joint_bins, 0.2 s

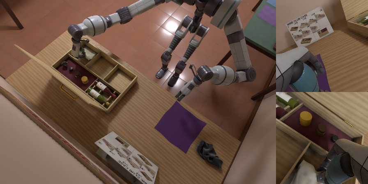R joints 75 35 -13 52 35 -92 -12, 828 -575 898, -41 1 -91, 91 -1 -41, 0, tips 21 47 154, 29 65 155, 7 63 155. L joints 49 54 -25 124 45 -81 45, 649 264 973, 0 -14 -99, -100 1 0, 50, tips 21 -23 153, 30 -93 155, 6 -93 154. Torso joints 480. Base. Camera 1326 247 2197, -36 -18 -91, -60 80 8

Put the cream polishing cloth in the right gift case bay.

130 127 127 125 127 128 127 0 126 109 136 129 144 134 127 140 131 128 128 128 128 128 128 128 106 128 128 128 128 128 128 128 128 128 128 128 128 128
